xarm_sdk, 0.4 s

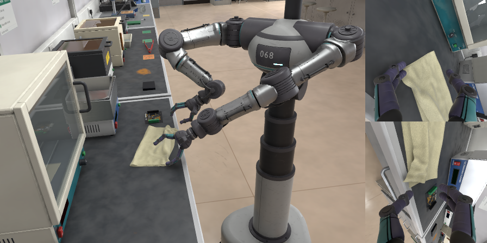R 271 -271 52, 42 -66 -62, 45 -44 78, 38, tips 0 -25 96, 8 24 97, -8 24 97. L 458 -177 38, 64 -58 -50, -8 -70 71, 60, tips 0 36 96, 8 -35 97, -8 -35 97. Camera 1039 396 569, -68 -57 -47, -62 78 -6
right.set_servo_cartesian([271.4, -271.3, 52.1, 128.4, 6.5, 37.8])
right.set_gripper_position(393)
right.move_thumb(0.0, -25.4, 95.9)
right.move_index(7.6, 24.3, 96.6)
right.move_middle(-7.6, 24.4, 96.7)
left.set_servo_cartesian([458.1, -177.5, 38.2, 125.3, -29.8, 28.7])
left.set_gripper_position(611)
left.move_thumb(0.0, 36.0, 96.2)
left.move_index(7.6, -35.0, 96.7)
left.move_middle(-7.6, -35.1, 96.8)

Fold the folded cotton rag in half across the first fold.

right.set_servo_cartesian([292.0, -284.2, 64.1, 145.7, 17.4, 55.1])
right.set_gripper_position(708)
right.move_thumb(0.0, -40.7, 96.0)
right.move_index(7.6, 39.9, 96.7)
right.move_middle(-7.6, 40.1, 96.8)
left.move_thumb(0.0, 36.2, 96.1)
left.move_index(7.6, -35.3, 96.7)
left.move_middle(-7.6, -35.3, 96.7)
